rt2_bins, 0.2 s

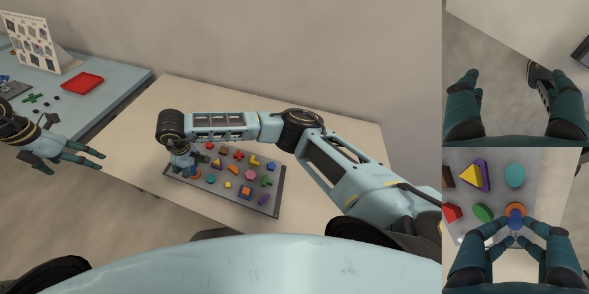R 371 78 76, 3 0 -100, -88 47 -3, 19, tips 19 -18 132, 19 18 131, -19 10 129, -19 -10 129. L 377 399 164, 0 0 -100, 0 -100 0, 112, tips 19 66 131, 19 -66 131, -19 -66 131, -19 66 131. Base. Camera 123 -6 560, 55 -7 -83, -13 -99 0

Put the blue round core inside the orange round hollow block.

0 128 128 128 128 127 128 246 128 128 128 128 128 128 128 128 128 128 128 128 128 128 128 128 128 128 0 128 128 128 128 128 128 128 128 128 128 128 128 128 128 128
